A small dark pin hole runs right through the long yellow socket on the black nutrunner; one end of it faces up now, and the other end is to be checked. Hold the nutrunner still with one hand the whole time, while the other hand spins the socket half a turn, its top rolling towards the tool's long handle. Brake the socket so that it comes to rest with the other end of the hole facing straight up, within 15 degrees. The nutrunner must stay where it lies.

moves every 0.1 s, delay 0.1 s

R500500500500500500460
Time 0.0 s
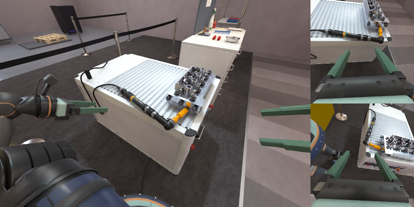C542 R568559299440564548551485585080e618572224 L443580340555558560581481444080e396593251

R499502503500501500460 L504503506499498500500
R497505508500502501460 L510509515499496500500
R494510515501502501460 L515516526498492499500
R493513521501504501460 L521521534496489499500
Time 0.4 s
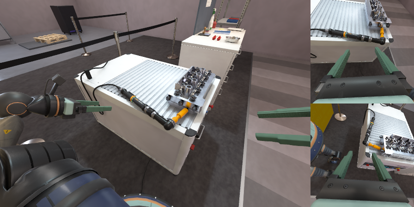C542 R567561302440564549553485584057e618573224 L446583344552558562583480448080e395593253

R492516524501505501460 L526522536496487499500
R492517524502505501460 L526522534497486499500
R492517523502505502466 L524521531497486499500
R492518523502505502500 L523521529496486498500e499491546
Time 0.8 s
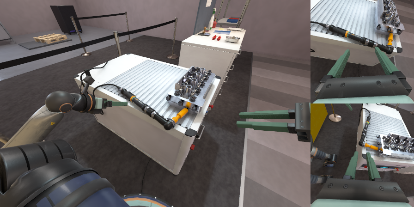C542 R563568312443562554559484580021e615577228 L456593360541562567591477466080e391590269

R493519524502505501500 L523521527496486498500
R493519524501505501500 L522520525496486499500
R493519524501505502500 L521518523496486499500
R493521524502505502500 L519518520496487498500
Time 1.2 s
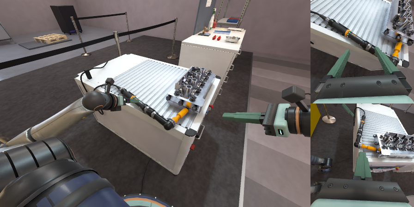C542 R560576323446559559564484575000e611582232 L466602372527565571596473488080e392586290

R493522523502505501500 L518517517496487498500
R493522523502505501500 L518516515496486499500
R493523523501505502500 L517514514496486499500
R493524523501505502500 L518514510496487499500
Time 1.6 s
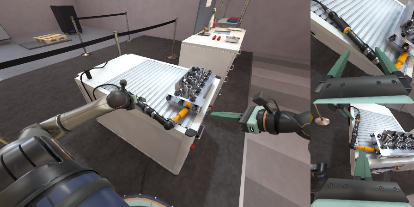C542 R557586333449557564570484570000e607587235 L474610379513569571595471510080e401585307

R493524523502505501500 L518513506496488499500
R494525522502505501500 L518511504496488499500e534514515
R494525522501505502500 L516510501496487499500e530507516
R494526522501505502500 L515509499496487498500e527502516
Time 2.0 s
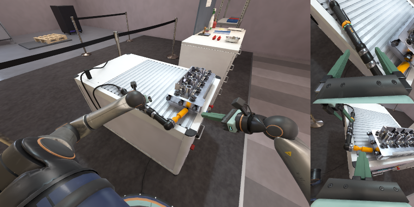C542 R554598343452555569575485564000e601592238 L481616382501573568591471530080e417595315

R494528522502505501500 L515509497496487498500e525498516
R494528522502505501500 L515508494496487499500e524496515
R494529522501505501500 L514507492496487499500e526498513
R495529522501505501500 L514506490496487499500e525499510
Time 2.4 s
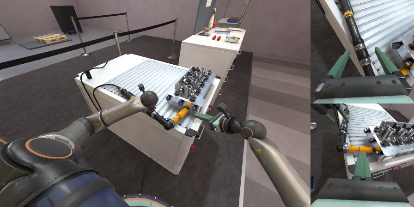C542 R551610353456552573580485558000e594597242 L488619380489577562582472550080e429594322

R495527520502505501500 L513504488496488499500e523498509
R496523516501504501500 L511502488496490499500e518496508
R497519513501503501500 L508502490497492499500e513496507
R498513510 L505501493498494499500e509496505
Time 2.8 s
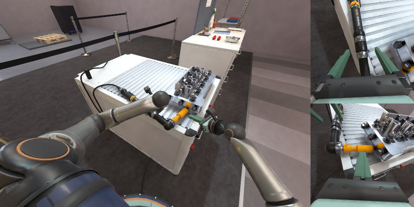C542 R549621361460550577584486553000e586600246 L493621375480581555571474565080e439594326

R499508505500501500500 L503501495e505498502
R500503502500501500500 L502500498
L500500500500500500500
L500500500
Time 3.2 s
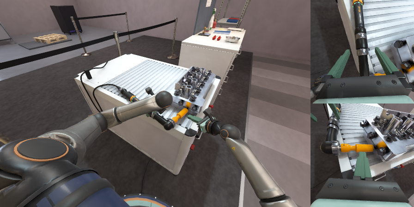C542 R549625364461550578585486551000e584601247 L495621373479582553569474568080e441593327

hold
L499504502e498498501
L498511505e495494503
L497518508500499500500e493491505
L496525511499499500490e493490505
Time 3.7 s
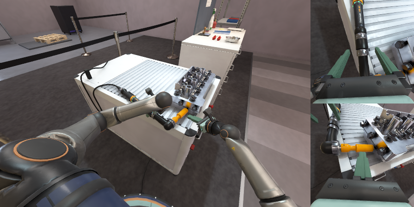C542 R549625363461550578585486551000e583601247 L494624375478582553569474568080e440591328

L495525513e493491504
L495522512500500500487e495492504
L497516509e497493504
L497512507e498495503
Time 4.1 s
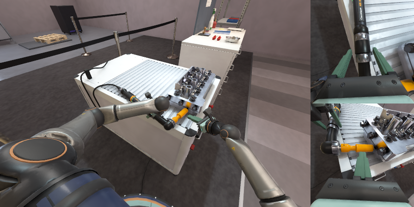C542 R549625363461550578585486551000e583601247 L492634380477582553568475569062e437588330

L498507504e498497501
hold
L500500500
L500500500500500500460
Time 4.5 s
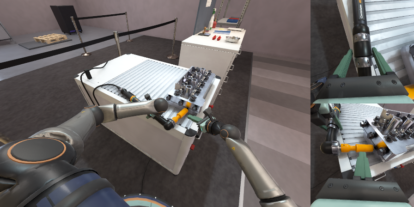C542 R549625363461550578585486551000e583601247 L491637382477582553568474569062e437586330

L500500500500500500460
L500500500500500500460
L499501499499500500460
L499501499500500500490
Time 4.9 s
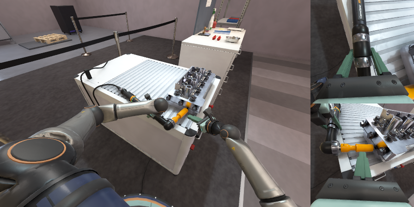C542 R549625363461550578585486551000e583601247 L491637382478582553568474569051e437586331

L499501499500500500490
L499501499500500500490
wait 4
R501511505
R501523509500501501500
R495527512
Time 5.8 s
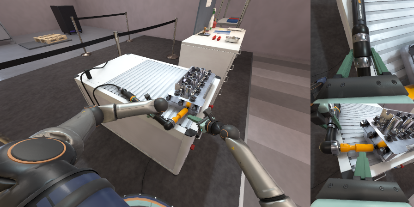C542 R549627364461550578585486551000e583601248 L491637382478582553568474569051e437586331

R488524514
R486513514
R489503511
R495498506499500499500
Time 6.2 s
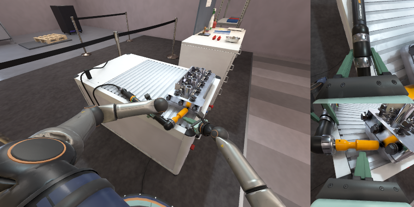C542 R545636370462549578585486551000e576600253 L491637382478582553568474569051e437586330

R498496502498500498500
R498495502498500497500
R498493502497500496500
R497491503496500495500
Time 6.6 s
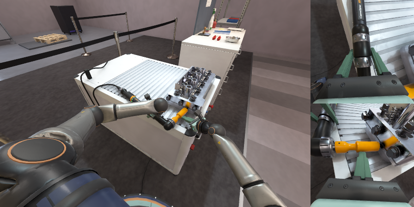C542 R544636371463553576585485551000e575598255 L491637382478582553568473569051e436586330

R496489504495500495500
R494488505495500494500 L499500499499500501500
R493488506495500494500
R492490507494500494500
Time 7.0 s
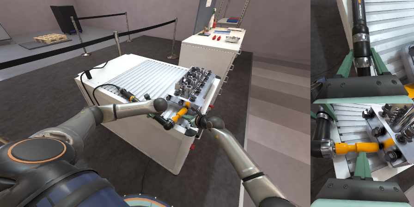C542 R543633372469563571583482552000e575594259 L491637382477582553567474570051e436586330

R492493507494500494500
R492495506494500494500
R492497506494500495500
R492499506494500494500
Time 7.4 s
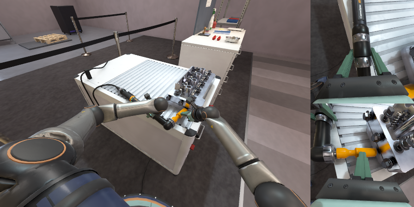C542 R542629374475572565582479554000e571587266 L491637382476582552567475570051e437586331

R493502505494500494500
R493504505495500495500
R495506503495500496500
R497506501496500497500
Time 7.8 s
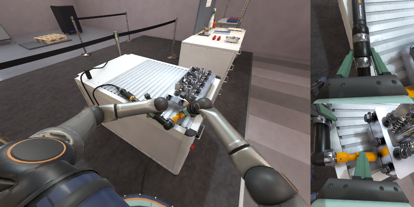C542 R539628377482579559580477556000e564579272 L491637382476582552567475570051e437586331

R499506499497500497500
hold
hold
R500505498498500500500
